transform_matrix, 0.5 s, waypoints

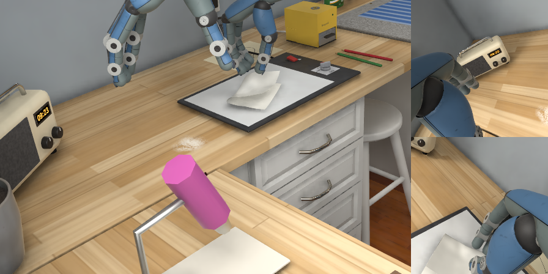R 670 -289 852, 0 8 -100, 94 -34 -2, 18, tips 26 53 198, 37 97 200, 7 96 200, -22 98 194. L 792 79 1011, 0 0 -100, -100 0 0, 154, tips 27 17 196, 37 -167 198, 7 -168 200, -22 -169 194. Camera 619 1021 1368, 13 -87 -47, -99 -8 -11
right matrix: 0.339 0.941 0.005 0.670 0.938 -0.339 0.079 -0.289 0.076 -0.022 -0.997 0.852; gripper: 0.018; thumb: 0.026 0.053 0.198; index: 0.037 0.097 0.200; middle: 0.007 0.096 0.200; ring: -0.022 0.098 0.194
left matrix: -0.001 -1.000 -0.002 0.792 -1.000 0.001 0.001 0.079 -0.001 0.002 -1.000 1.011; gripper: 0.154; thumb: 0.027 0.017 0.196; index: 0.037 -0.167 0.198; middle: 0.007 -0.168 0.200; ring: -0.022 -0.169 0.194

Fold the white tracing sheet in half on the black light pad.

right matrix: 0.337 0.942 0.003 0.683 0.941 -0.337 0.017 -0.279 0.017 -0.003 -1.000 0.846; gripper: 0.024; thumb: 0.026 0.050 0.198; index: 0.037 0.099 0.200; middle: 0.007 0.100 0.199; ring: -0.022 0.100 0.194
left matrix: -0.001 -1.000 -0.001 0.793 -1.000 0.001 0.000 0.080 0.000 0.001 -1.000 1.011
